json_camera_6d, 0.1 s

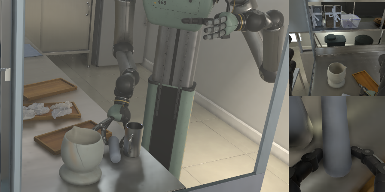R -118 179 1854, -18 96 -19, -95 -22 -23, 38, tips 0 -29 145, 23 102 129, 0 27 147, -23 102 129. L 176 -237 1609, -92 12 -38, -40 -34 85, 126, tips 0 76 145, 23 -74 147, 0 -74 147, -23 -74 147. Camera 915, 12 -92 -39
{"right": {"position": [-0.118, 0.179, 1.854], "rotation": [0.262, -0.142, -0.955, -0.948, -0.224, -0.227], "gripper": 0.038, "thumb": [0.000, -0.029, 0.145], "index": [0.023, 0.102, 0.129], "middle": [0.000, 0.027, 0.147], "ring": [-0.023, 0.102, 0.129]}, "left": {"position": [0.176, -0.237, 1.609], "rotation": [0.025, -0.934, -0.356, -0.400, -0.335, 0.853], "gripper": 0.126, "thumb": [0.000, 0.076, 0.145], "index": [0.023, -0.074, 0.147], "middle": [0.000, -0.074, 0.147], "ring": [-0.023, -0.074, 0.147]}}

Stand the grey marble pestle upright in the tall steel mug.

{"right": {"position": [-0.118, 0.178, 1.853], "rotation": [0.262, -0.143, -0.954, -0.948, -0.225, -0.227], "gripper": 0.021, "thumb": [0.000, -0.014, 0.140], "index": [0.023, 0.096, 0.134], "middle": [0.000, 0.003, 0.138], "ring": [-0.023, 0.096, 0.134]}, "left": {"position": [0.176, -0.237, 1.609], "rotation": [0.025, -0.935, -0.355, -0.400, -0.334, 0.853], "gripper": 0.126, "thumb": [0.000, 0.076, 0.145], "index": [0.023, -0.074, 0.147], "middle": [0.000, -0.074, 0.147], "ring": [-0.023, -0.074, 0.147]}}
